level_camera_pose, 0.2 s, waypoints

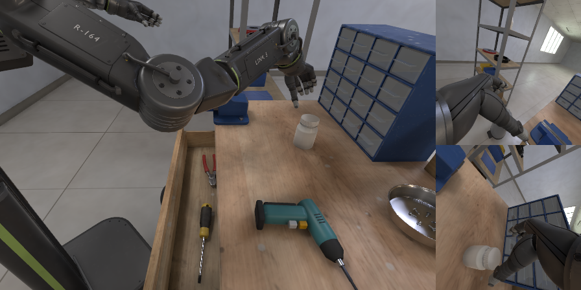R 236 255 573, 39 90 -21, 47 0 88, 81, tips 13 -10 103, 18 89 104, 3 90 105, -11 90 102, -24 88 86. L -225 106 861, 81 55 -21, -27 4 -96, 81, tips 13 10 103, 18 -89 104, 3 -89 105, -11 -90 102, -24 -88 86. Camera 1286, 1 59 80, 100 -1 0
R559564393539590479547500588081t500500500i500500500m500500500r500500500l500500500 L444526465581555479473504404081t500500500i500500500m500500500r500500500l500500500

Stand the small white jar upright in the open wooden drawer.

R560567393
